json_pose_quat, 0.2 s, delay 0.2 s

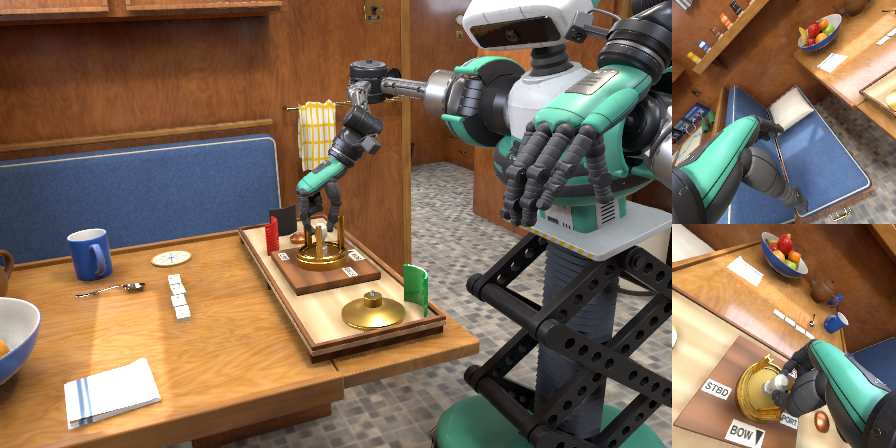R 495 -153 117, 0 1 -100, 100 -8 -1, 11, tips 14 28 124, 15 64 125, 7 45 62, -10 43 56, -22 41 51. L 410 400 301, 0 0 -100, -100 0 0, 96, tips 15 12 123, 21 -106 124, 4 -106 125, -13 -107 122, -28 -104 102. Base. Camera 807 832 471, -31 -89 -32, -94 35 -5
{"right": {"position": [0.495, -0.153, 0.117], "rotation": [0.006, -0.735, -0.678, -0.003], "gripper": 0.011, "thumb": [0.014, 0.028, 0.124], "index": [0.015, 0.064, 0.125], "middle": [0.007, 0.045, 0.062], "ring": [-0.010, 0.043, 0.056], "little": [-0.022, 0.041, 0.051]}, "left": {"position": [0.410, 0.400, 0.301], "rotation": [0.000, -0.707, 0.707, 0.000], "gripper": 0.096, "thumb": [0.015, 0.012, 0.123], "index": [0.021, -0.106, 0.124], "middle": [0.004, -0.106, 0.125], "ring": [-0.013, -0.107, 0.122], "little": [-0.028, -0.104, 0.102]}, "base": [0.000, 0.000, 0.000]}

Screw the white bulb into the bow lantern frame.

{"right": {"position": [0.495, -0.152, 0.115], "rotation": [0.001, -0.965, -0.262, 0.001], "gripper": 0.000, "thumb": [0.018, 0.040, 0.121], "index": [0.017, 0.052, 0.121], "ring": [-0.010, 0.043, 0.055], "little": [-0.021, 0.041, 0.051]}, "left": {"position": [0.410, 0.400, 0.300]}}
